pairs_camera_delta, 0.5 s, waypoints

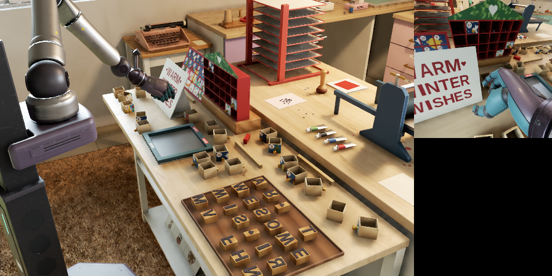R -176 -169 1723, 14 48 86, 98 6 -19, 38, tips 15 10 124, 15 83 125, 7 44 74, -10 40 66, -22 39 60. Base. Camera 788, -3 -87 -49

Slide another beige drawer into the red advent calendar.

position x=-154 y=-25 z=+69 rotation rx=-3.1 ry=-32.5 rz=-17.2 grip=+1 thumb thumb_x=+0 thumb_y=+0 thumb_z=+0 index index_x=+0 index_y=+1 index_z=+0 middle middle_x=+0 middle_y=+0 middle_z=+0 ring ring_x=+0 ring_y=+0 ring_z=+0 little little_x=+0 little_y=+0 little_z=+0 | base forward=+0 left=+0 turn_left=+0.0
